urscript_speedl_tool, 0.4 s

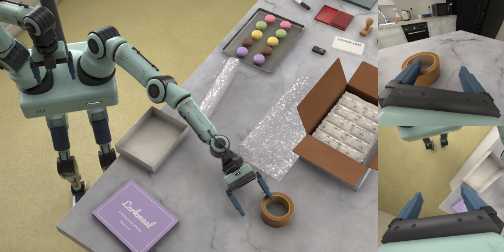R -412 1157 1090, 0 100 0, 98 0 20, 94. L 216 1432 794, 50 24 -83, -86 26 -44, 94. Camera 2392, 0 79 61, 100 0 0

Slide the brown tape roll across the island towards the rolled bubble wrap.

speedl(in_tool([0.000, 0.000, 0.000, 0.00, 0.00, 0.00]), a=5) # right
rq_move(0) # right
speedl(in_tool([-0.005, 0.001, 0.000, -0.03, -0.04, 0.01]), a=5) # left
rq_move(0) # left
